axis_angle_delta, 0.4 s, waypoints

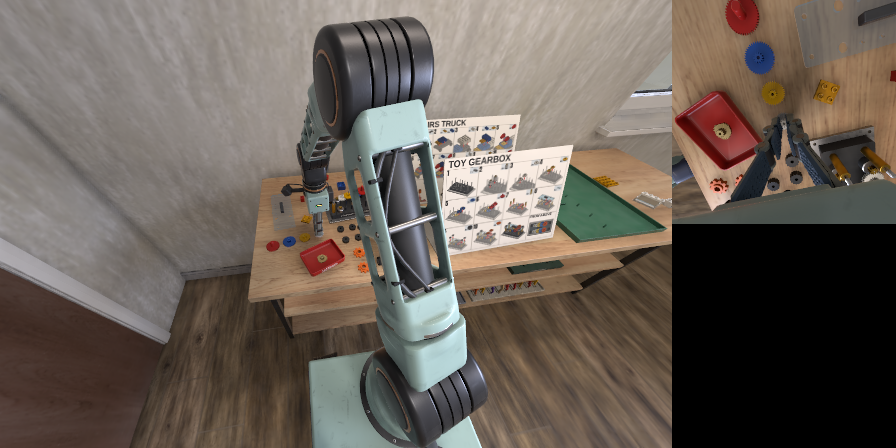R 500 115 27, 0 1 -100, 99 12 0, 10. Base. Head -8 48. Camera -2 124 604, 66 -9 -74, -14 -99 0

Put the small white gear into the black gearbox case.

position: 0.7 -1.0 5.4; rotation: 0.11 -0.35 -0.93 0.6; gripper: 0.0
head: 0.2 -0.1
